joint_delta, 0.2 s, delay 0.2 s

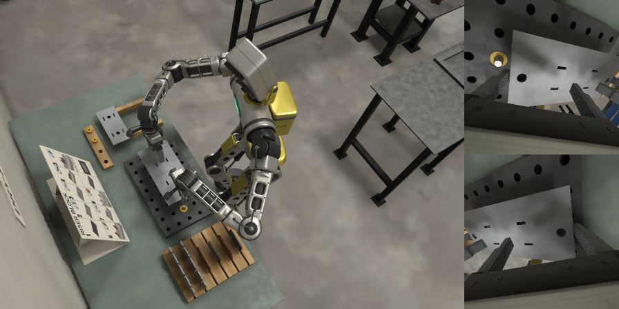R joints 71 16 -71 84 -95 87 45, 449 27 80, -12 33 -94, 31 -89 -35, 110. L joints 40 61 -40 123 -99 86 70, 384 208 82, 11 -33 -94, 32 -88 35, 110. Torso joints 407. Base. Camera 514 955 1658, -21 -47 -86, -97 22 12

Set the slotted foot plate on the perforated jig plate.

R491436483464482466518498 L436575527494531428428500 B500500500
